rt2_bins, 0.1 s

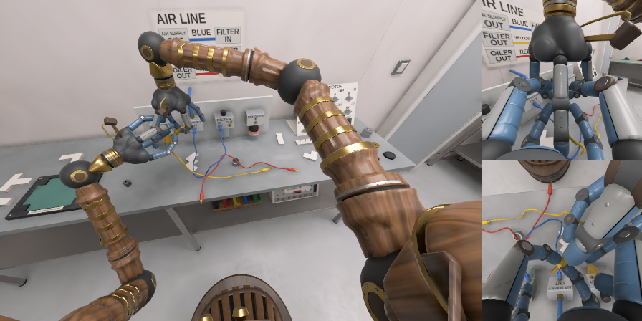R 694 140 273, 0 0 -100, 75 66 0, 10, tips 0 -15 162, 115 0 177, 0 15 161, -116 0 176. L 658 179 308, 65 -76 0, -54 -46 70, 54, tips 0 36 179, 36 0 179, 0 -37 179, -37 0 179. Base. Camera 117 -12 671, 68 -11 -73, -17 -99 0

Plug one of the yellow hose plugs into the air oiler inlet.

0 128 128 128 128 128 128 255 128 128 128 128 128 128 128 128 128 128 128 128 131 124 122 128 128 128 198 128 125 126 123 128 126 128 133 126 133 128 126 128 128 128
